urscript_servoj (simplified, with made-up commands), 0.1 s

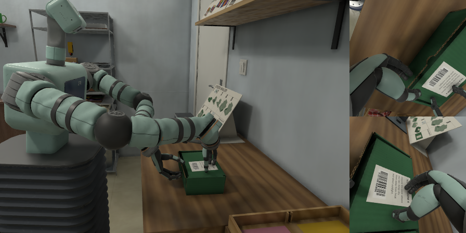R joints 75 43 -66 66 118 -61 -22, 616 -114 880, 0 1 -100, 40 92 1, 48, tips 13 9 104, 18 70 105, 3 70 106. L joints 81 2 -79 78 61 -104 -53, 512 -130 876, 98 -2 -21, 21 0 98, 31, tips 13 -17 104, 18 -61 105, 3 -61 105. Torso joints 231. Camera 490 -896 1276, 0 96 -27, 100 1 2
right: servoj([1.3174, 0.7577, -1.1500, 1.1601, 2.0652, -1.0610, -0.3794])
right: rq_move(102)
right: set_thumb([0.013, 0.009, 0.104])
right: set_index([0.018, 0.070, 0.105])
right: set_middle([0.003, 0.070, 0.106])
left: servoj([1.4085, 0.0334, -1.3830, 1.3629, 1.0688, -1.8170, -0.9166])
left: rq_move(157)
left: set_thumb([0.013, -0.017, 0.104])
left: set_index([0.018, -0.061, 0.105])
left: set_middle([0.003, -0.061, 0.105])
set_torso([0.231])

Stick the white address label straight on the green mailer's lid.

right: servoj([1.3337, 0.7655, -1.1506, 1.1693, 2.0727, -1.0816, -0.3570])
right: rq_move(101)
left: servoj([1.4087, 0.0345, -1.3826, 1.3675, 1.0699, -1.8211, -0.9130])
left: rq_move(156)
